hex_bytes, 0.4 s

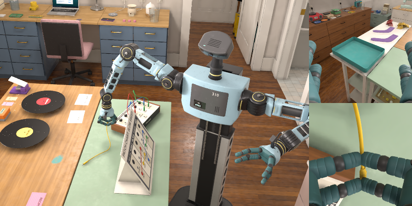R -259 1295 1738, 0 100 0, -100 0 2, 0, tips 19 -5 108, 19 6 108, -19 5 107, -19 -5 106. L 386 903 964, -81 15 -56, -57 0 82, 112, tips 19 66 131, 19 -66 131, -19 -66 131, -19 66 131. Base. Camera 1374, 1 54 84, 100 -2 0

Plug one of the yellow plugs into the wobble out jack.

76168880B80A7F9ADBFFF800800800800800800800800800800800800800800800800800800000800800800800800800800800800800800800800800800
